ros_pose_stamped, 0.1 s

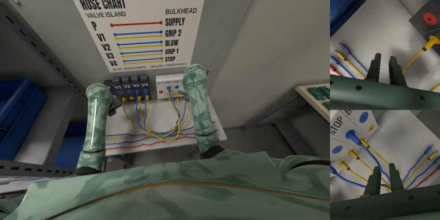R 439 -183 186, 31 -20 -93, -55 -83 -1, 18. L 440 241 124, 25 20 -95, 55 -83 -3, 18. Base. Camera 100 -8 635, 53 -6 -84, -12 -99 0
right_pose: {position: {x: 0.4392, y: -0.1826, z: 0.1859}, orientation: {x: 0.940, y: -0.284, z: 0.181, w: 0.050}}
right_gripper: {position: 0.0181}
left_pose: {position: {x: 0.4401, y: 0.2412, z: 0.1244}, orientation: {x: -0.945, y: -0.283, z: -0.152, w: 0.063}}
left_gripper: {position: 0.0181}
base: {forward: 0.0000, left: 0.0000, turn_left: 0.000}

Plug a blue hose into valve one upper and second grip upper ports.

right_pose: {position: {x: 0.4202, y: -0.2226, z: 0.1705}, orientation: {x: 0.900, y: -0.391, z: 0.175, w: 0.075}}
left_pose: {position: {x: 0.4225, y: 0.2617, z: 0.1120}, orientation: {x: -0.906, y: -0.387, z: -0.147, w: 0.087}}
